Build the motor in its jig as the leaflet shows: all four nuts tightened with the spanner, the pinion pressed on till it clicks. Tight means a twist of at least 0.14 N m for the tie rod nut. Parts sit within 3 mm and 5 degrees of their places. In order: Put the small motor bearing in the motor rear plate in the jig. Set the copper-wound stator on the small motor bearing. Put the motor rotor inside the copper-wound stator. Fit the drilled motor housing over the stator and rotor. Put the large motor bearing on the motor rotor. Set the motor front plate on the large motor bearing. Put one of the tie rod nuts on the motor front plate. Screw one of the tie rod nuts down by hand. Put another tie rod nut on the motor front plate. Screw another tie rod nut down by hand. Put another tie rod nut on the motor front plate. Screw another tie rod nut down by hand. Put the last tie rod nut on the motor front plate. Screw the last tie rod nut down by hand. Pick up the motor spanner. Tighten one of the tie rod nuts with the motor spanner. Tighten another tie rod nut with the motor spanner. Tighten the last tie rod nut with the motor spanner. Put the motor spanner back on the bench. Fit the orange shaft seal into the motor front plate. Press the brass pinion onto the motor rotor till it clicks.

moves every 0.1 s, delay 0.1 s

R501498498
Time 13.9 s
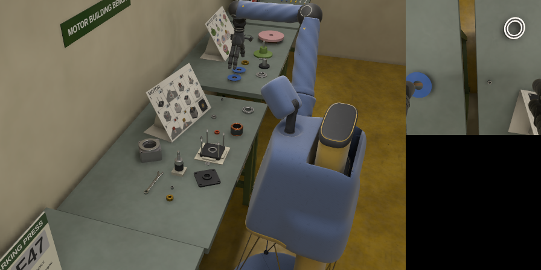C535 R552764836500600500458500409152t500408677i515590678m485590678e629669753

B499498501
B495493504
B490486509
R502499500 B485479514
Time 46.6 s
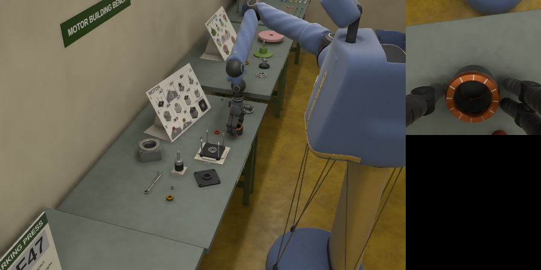C535 R546819736502600504452504412074t500451676i515548677m485547677e572684825

Rt500503496i500496493m500496493
Rt500504502i500498502m500498502
Rt500512501i500491500m500491500
Rt500522496i500485498m500485498
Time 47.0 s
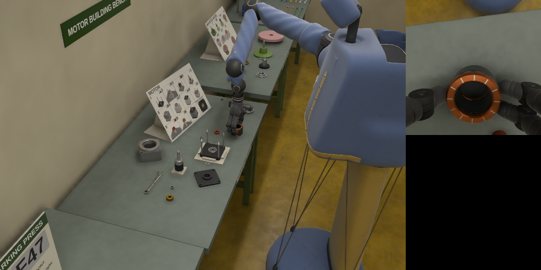C535 R546819736502600504452504412062t500456669i515541668m485541668e572684825

Rt500524494i500483497m500484497
R501498499t500524492i500483495m500484495e502498501
R500491498e504493503
R500483497e506491504
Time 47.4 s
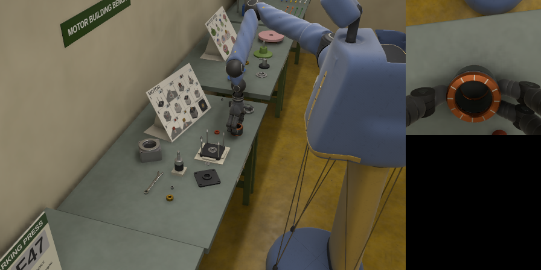C535 R546819736502600504452504412059t500458671i515539669m485539669e572684825

R497473493e503485501
R493465488500499500500e498480496
R487461480500498500500e489477488
R483460474500497500500e483475483
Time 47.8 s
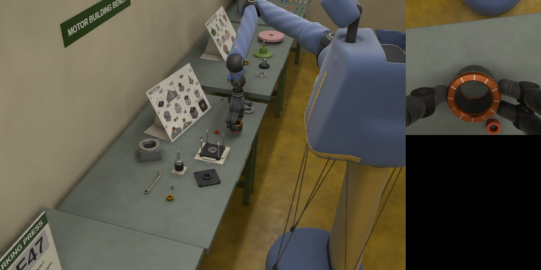C535 R544810734501600503453503412059t500458671i515539669m485539669e572678824

R480460470500497500500e480473479
R479458469500497500500e481472478
R479458469500497500500e481474475
R479460468500497500500e481474474
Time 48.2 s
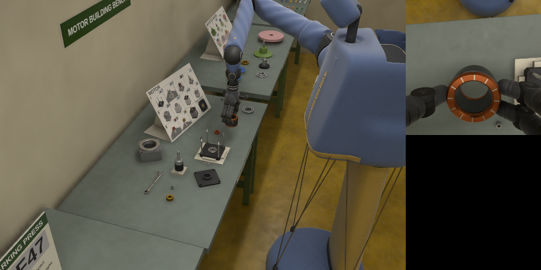C535 R536794723501600503456504410059t500458671i515539669m485539669e563666814

R478468465500497500500e478475470
R475476462500497500500e475468461
R472487459500496500500e472474458
R470495457500496500500e470489459
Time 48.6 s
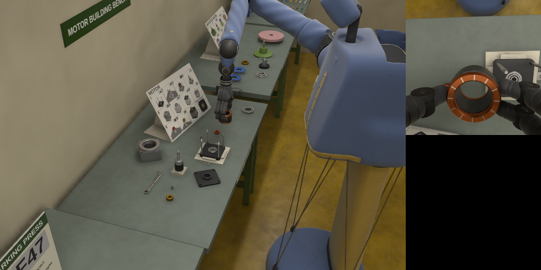C535 R526781708501600504461504408059t500458671i515539669m485539669e552653800

R473502461500496500500e472502465
R477506467500497500500e476506470
R484515477499498501500e482513480
R492525486e486520488
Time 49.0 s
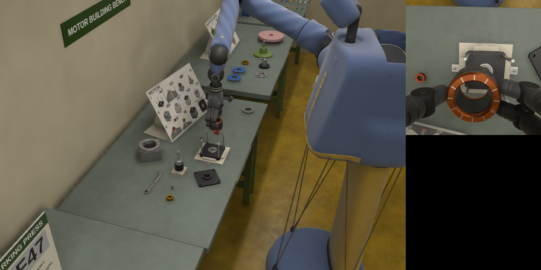C535 R514782692502600505466505406059t500458671i515539669m485539669e539651782

R498530494499499501500e489525494
R500531498e492527500
R501529500e494531504
R501525499e495530504
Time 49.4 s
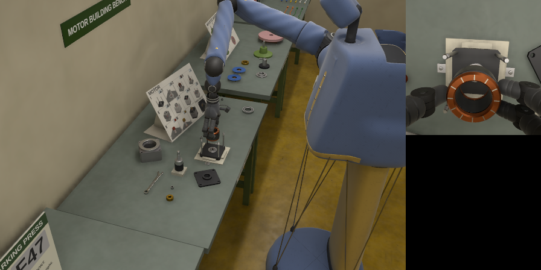C535 R511795689501600504467504406059t500458671i515539669m485539669e533660778

R501520499e496522501
R501517499
R501512499
R502508499
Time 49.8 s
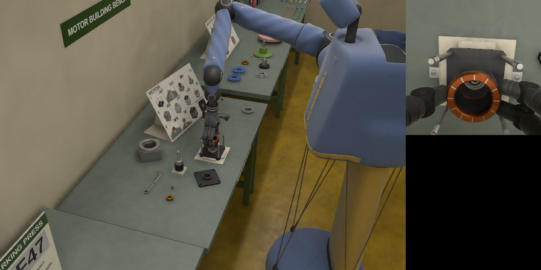C535 R511806689501600504467504406059t500458671i515539669m485539669e531669778

R501503499
hold
hold
hold
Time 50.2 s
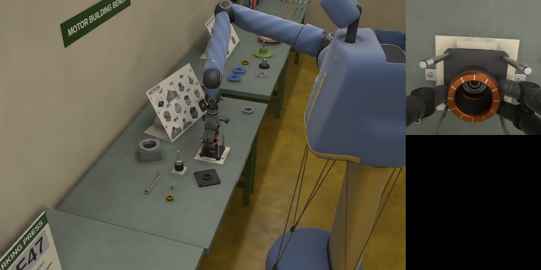C535 R511809689501600504467504406059t500458671i515539669m485539669e531672778

R502498498
R502500498
R502502499
R501503499
R501502499
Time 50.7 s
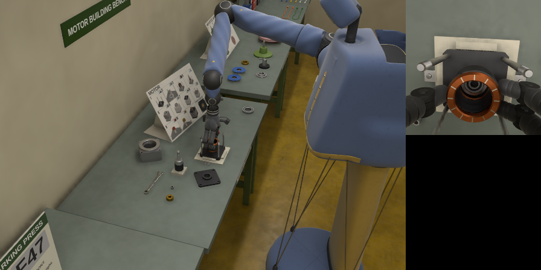C535 R512810689501600504467504406059t500458671i515539669m485539669e530673778

R501501499
R501500499
R501500499
hold
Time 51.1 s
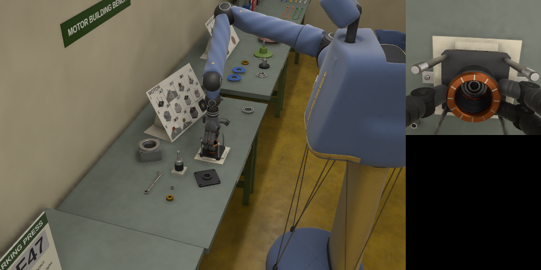C535 R512812689501600504467504406059t500458671i515539669m485539669e530675778

hold
R501499499t500512497i500491498m500492498
Rt500499500i500499500m500499500
R501497499t500499502i500501503m500501503
R501494499t500498505i500502505m500502505
R501486499t500497507i500499505m500499505
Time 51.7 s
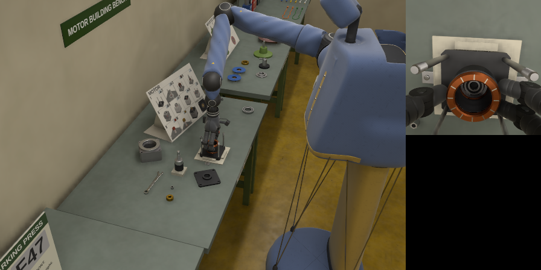C535 R512812688501600504467504406063t500455672i515541671m485541671e530675778

R501476499t500495505i500506506m500506506e505483503
R501464499t500496502e508475505
R500456498m500506503e510471506
R499455496t500499499i500502501m500502501e509472503
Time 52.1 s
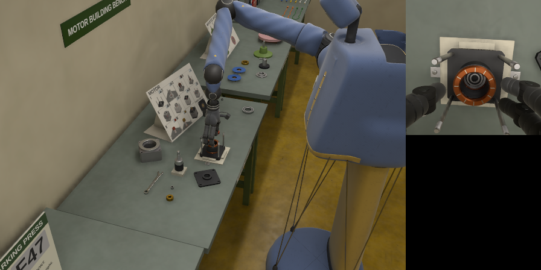C535 R512800688500600503467503406074t500450678i515547678m485547678e532668779

R495460494t500500499e506477499
R486470487e500484493
R477481479499500500500e494491485
R468488470e487497476
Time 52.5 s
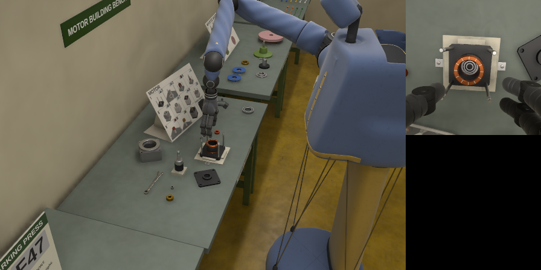C535 R507786685501600503467503406075t500450677i515548678m485548678e534657778

R462491464498500500500e483501468
R459493461498500501500e483502468
R460494463498500502500e484504468
R463495466498500502500e485506469
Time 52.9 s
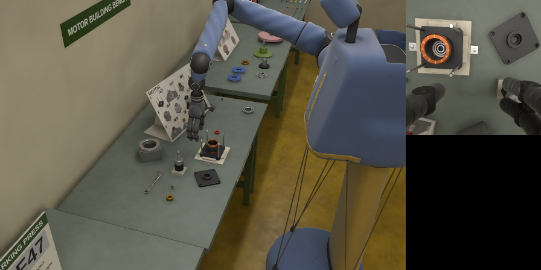C535 R493783672501600501467501406075t500450677i515548678m485548678e528656765

R466497468498500501500e487506472
R470500472498500501500e488508473
R474502475e490508477
R479506480499500502500e492509483
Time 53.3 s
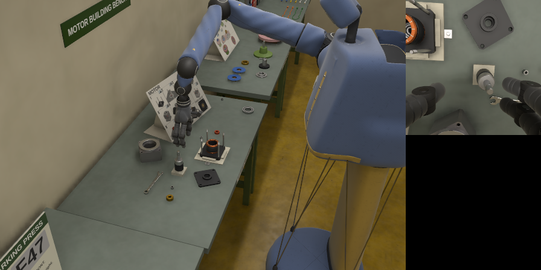C535 R476782657500600498467499406075t500450677i515548678m485548678e522657751

R485509485499500502500
R492512492
R497511496
R500507498
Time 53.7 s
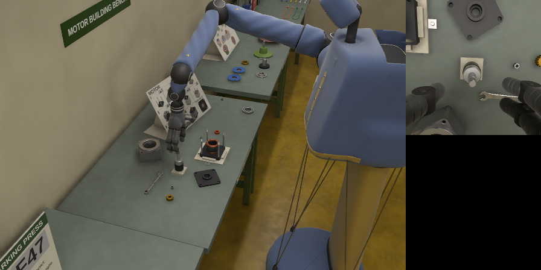C535 R470787652499600497467497406075t500450677i515548678m485548678e519661745

hold
hold
hold
R501506499t500507492i500492490m500492490
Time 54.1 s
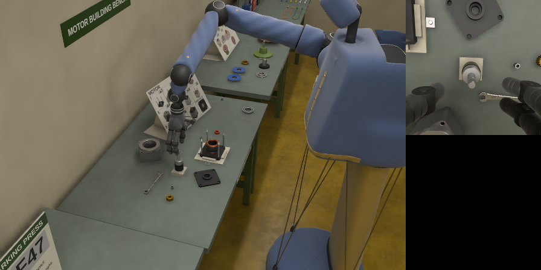C535 R470788652499600497467497406075t500450677i515548678m485548678e518662744

R502514499t500511486i500488484m500488484
R502521499t500513484i500488484m500488484
R501524499t500510492i500500501m500500501e496516498
R501525499t500505500i500498502m500498502e496517498
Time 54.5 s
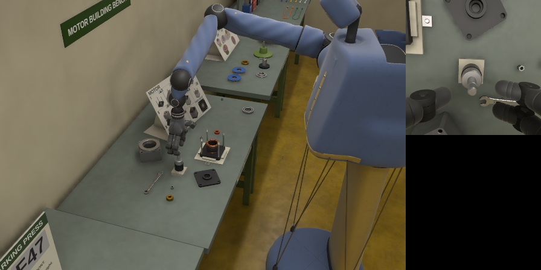C535 R470795652499600497467497406049t500463662i515535662m485535663e517666744

R501524499t500496503i500496496m500497496e496518497
R501521499t500496498i500497493m500497493e497517499
R501519499t500500495i500499495m500499495e498514500
R501515500t500504496i500499499m500499499
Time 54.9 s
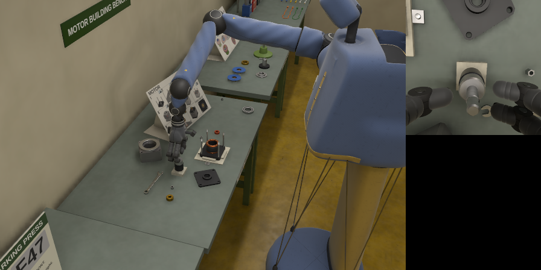C535 R470804652499600497467497406047t500463663i515532661m485533661e516673743

R501513500
R500510499t500503501i500495498m500495498
R501507499t500500501i500499500m500499500
R501503499t500500499
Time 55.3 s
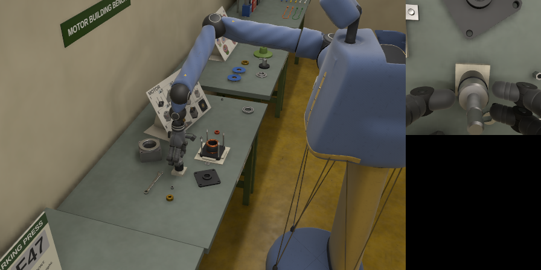C535 R470811652499600497467497406040t500467659i515530659m485530659e515677742

Rt500500499
Ri500501500
hold
Rt500505500i500496500m500496500
Rt500512500i500488500m500488500
Rt500512500i500488500m500488500
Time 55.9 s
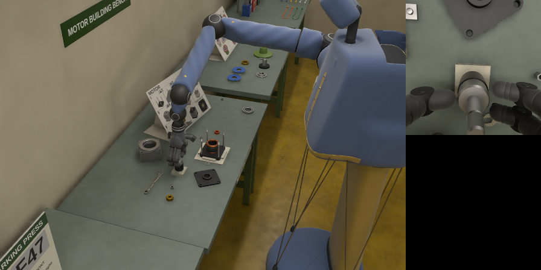C535 R470812652499600497467497406040t500468658i515531660m485530660e515678742

Rt500498500i500496500m500496500
Rt500503497i500498497m500497497
Rt500510493i500493495m500493495
Rt500516491i500490494m500490494
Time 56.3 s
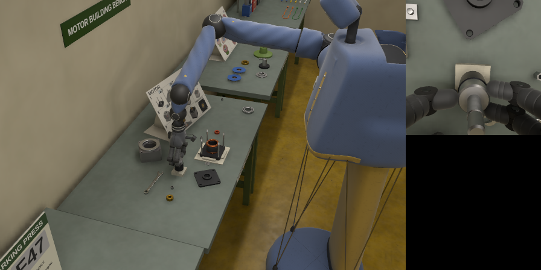C535 R470812652499600497467497406031t500471659i515524661m485524661e515678742

Rt500514493
R501496499t500516494i500487495m500487495
R501489499
R501480499t500515493m500487494
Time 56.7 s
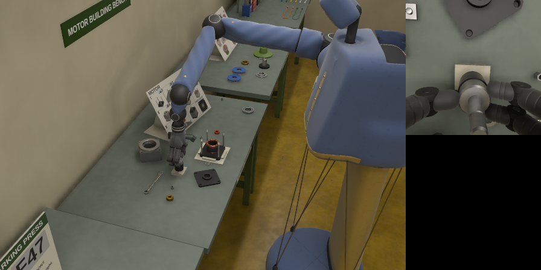C535 R470812652499600497467497406029t500473658i515525660m485525660e515678742

R502469499
R505461502e505478507
R512456509500500500500e509473515
R520456516e513472524
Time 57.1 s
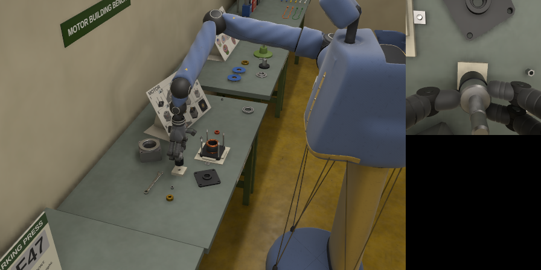C535 R471801653498600497467497406029t500474658i515525661m485525661e517671745

R528460522e516475531
R531461526e518476533
R532462527e520477535
R532463527e521478533
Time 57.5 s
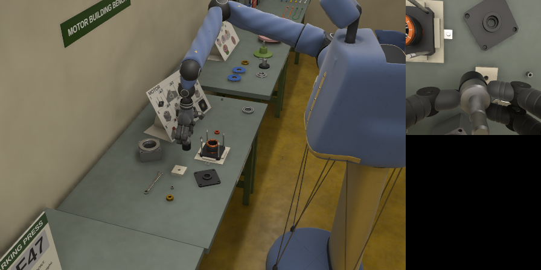C535 R482785662498600497467496406029t500474658i515525661m485525661e524659758

R535467528e523480535
R537474530e524485536
R539485532e524493537
R539496533e523500537
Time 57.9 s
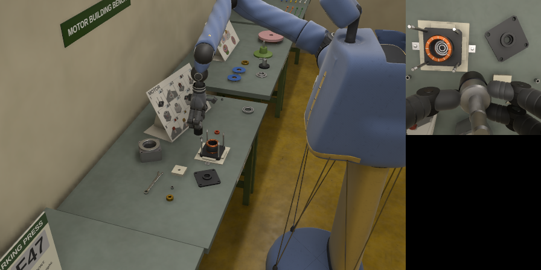C535 R496772674498600497467496406029t500474658i515525661m485525661e534650773

R535506529e519506532
R527512522e513510524
R517522513e503518512
R508529505e496521505
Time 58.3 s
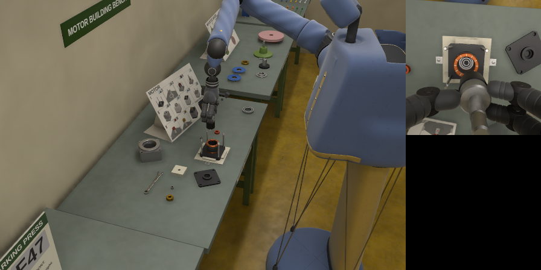C535 R510774687498600497467496406029t500474658i515525661m485525661e542652786

R503531500e493522501
R501527499e494520500
R502522500e495519499
R502517500e497515501
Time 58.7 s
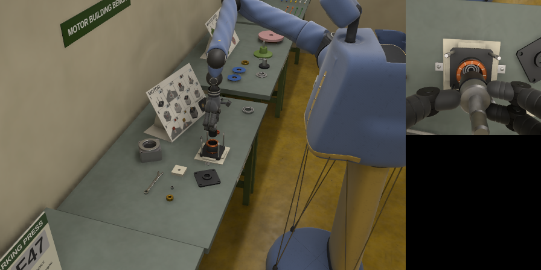C535 R512788688499600497467497406029t500474658i515525661m485525661e539660787

R501512499e498512501
R501509499e499508501
hold
R501499499
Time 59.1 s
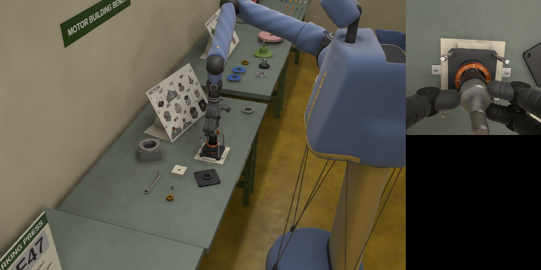C535 R512795689499600497467497406029t500474658i515525661m485525661e537665786

hold
hold
R501499499499500501500
R501502500497500502500
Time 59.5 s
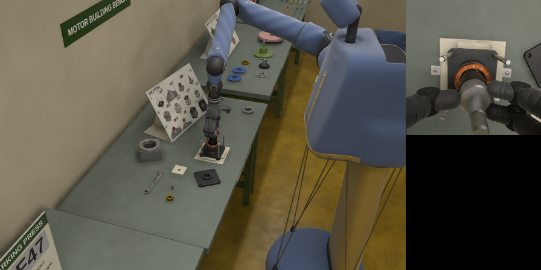C535 R512796689499600497467496406029t500474658i515525661m485525661e537665786

R501506500
R501508499
R501509498
R501509498
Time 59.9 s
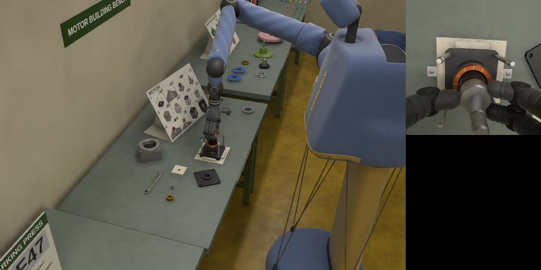C535 R512800689497600494467493406029t500474658i515525661m485525661e538669789

R501508499
R501506499
R501504499
R501504499
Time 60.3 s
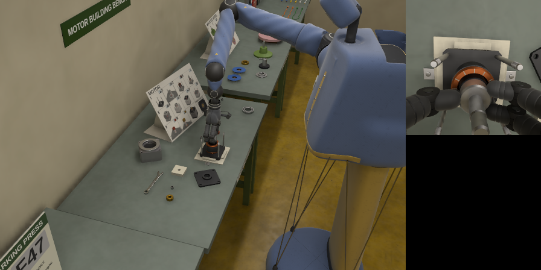C535 R512805689497600494467494406029t500474658i515525661m485525661e537672788

R501503499
R501503499t500514493i500486493m500486493
hold
hold
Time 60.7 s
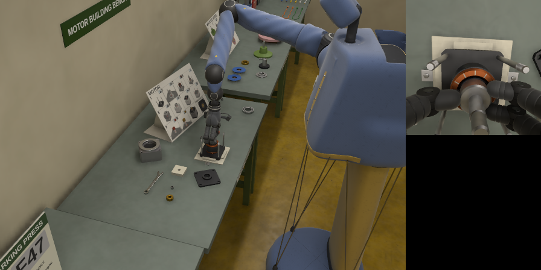C535 R512808689497600494467494406029t500474658i515525661m485525661e537675788

hold
R501499499t500511495i500489495m500489495
Rt500504499i500496499m500496499
R501497499t500499500i500501500m500501500
R501494499t500498500i500502500m500502500e502495502
R501486499t500497500i500503500m500503500e503489501
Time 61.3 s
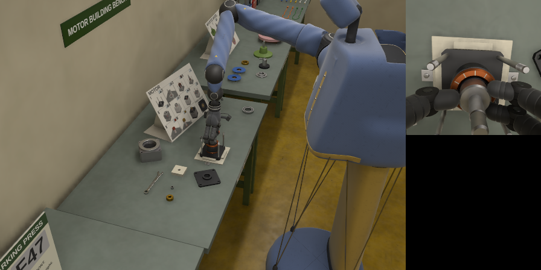C535 R512807689497600494467493406032t500472659i515526661m485526661e537675788

R500476498t500496500i500504500m500504500
R497467498500498500500t500491503i500511505m500512505
R492465499501497500500t500488511i500518517m500518517
R481470499501494500500t500478516i500519514m500519514
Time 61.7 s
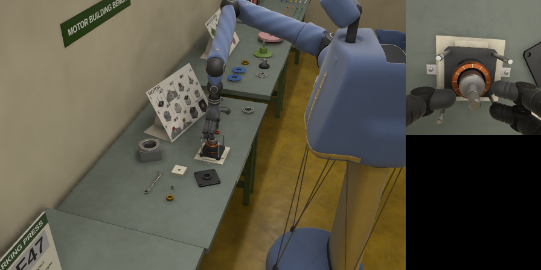C535 R511796689497600494469493405047t500465661i515534664m485535665e538668789

R471481497501491499500t500476513i500523509m500523509e497486490
R458491497502489499500t500472507i500525503m500525503e491489483
R449498497502488499500t500481502m500519501
R444502497502488500500
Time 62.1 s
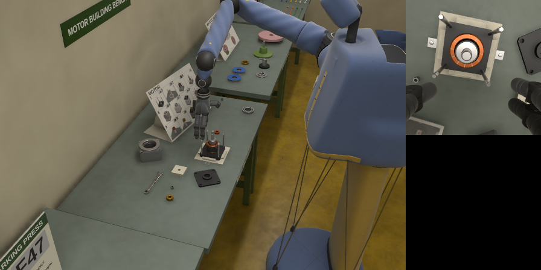C535 R496790688499600495482495402108t500434677i515564678m485565678e537661784

R442504497502489501500e483503473
R442505497502490501500e482503470
R443504497501491501500e482504468
R445505497501491501500
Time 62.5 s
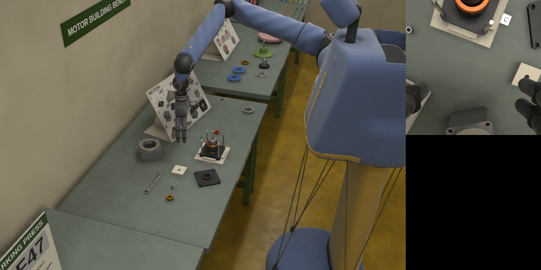C535 R471792687501600497498497400119t500428677i515570678m485570678e530662772

R447505497501492501500
R452504497502493502500
R457504498502493502500e486507468
R462505498501494502500e487507469
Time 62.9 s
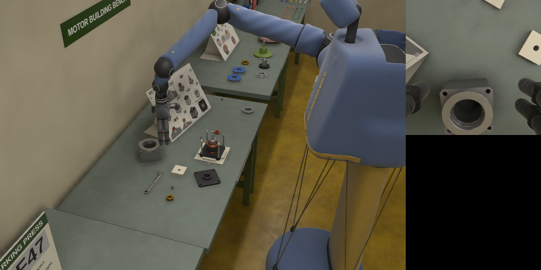C535 R449795687501600499510499401119t500428677i515570678m485570678e523664758

R467506498501495502500
R474508499501496501500
R480509498501496501500
R488511499
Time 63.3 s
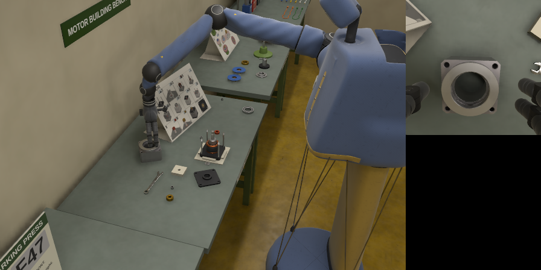C535 R435798686501600499518499402119t500428677i515570678m485570678e518667747

R495511499
R499506499
hold
hold
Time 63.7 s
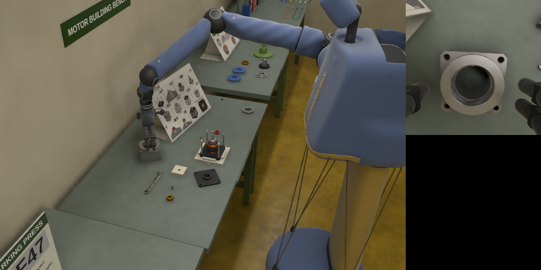C535 R432802686500600500519500402119t500428677i515570678m485570678e516671743

hold
R500506499
R499514499
R500518499
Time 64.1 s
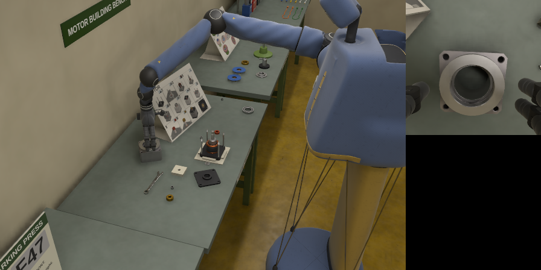C535 R432804686500600500519500402119t500428677i515570678m485570678e516671743

R501518499
R501515499
R501512499
R501510499
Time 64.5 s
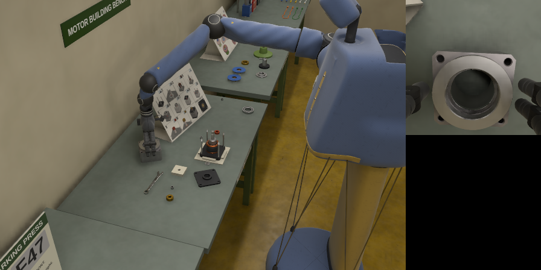C535 R432811686500600500519500402119t500428677i515570678m485570678e515677742

R501507499
R501503499
hold
hold
